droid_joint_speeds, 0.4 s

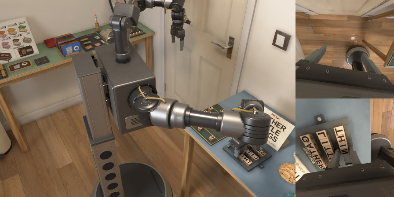R joints 101 47 -121 107 -66 0 47, 486 -357 30, 0 0 -100, -98 -19 0, 31. L joints 124 48 -121 93 -84 22 130, 524 426 225, 0 0 -100, 0 -100 0, 110. Torso joints 676. Base. Camera -189 -1001 1070, 25 73 -63, 93 -36 -4

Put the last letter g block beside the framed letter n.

[0.11, -0.11, 0.12, 0.26, -0.15, 0.05, 0.33, 0.72, 0.00, 0.00, 0.00, -0.01, 0.00, 0.00, -0.01, 0.00, 0.000, 0.000, 0.000, 0.000]
